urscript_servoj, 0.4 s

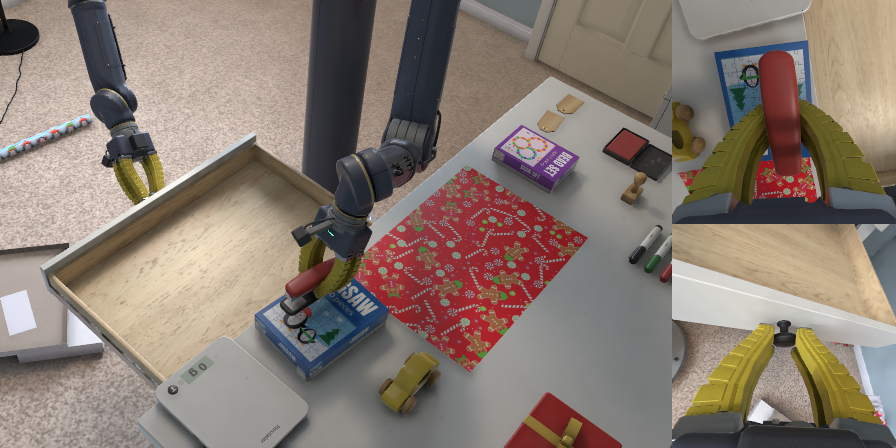R joints 49 42 -104 82 25 12 -1, 544 -144 27, 38 75 -54, 92 -22 34, 23. L joints 26 12 10 96 147 134 110, 636 369 206, 33 -10 -94, -25 -97 1, 18. Camera 1347 776 1265, -60 -32 -74, -55 83 8
servoj([0.8567, 0.7327, -1.8207, 1.4353, 0.4436, 0.2086, -0.0226]) # right
rq_move(202) # right
servoj([0.4603, 0.2081, 0.1716, 1.6791, 2.5591, 2.3451, 1.9140]) # left
rq_move(214) # left

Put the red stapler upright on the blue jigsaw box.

servoj([0.8525, 0.7359, -1.8247, 1.4323, 0.4399, 0.2056, -0.0266]) # right
rq_move(254) # right
servoj([0.4870, 0.1412, 0.2835, 1.5816, 2.5198, 2.2364, 1.8417]) # left
rq_move(255) # left
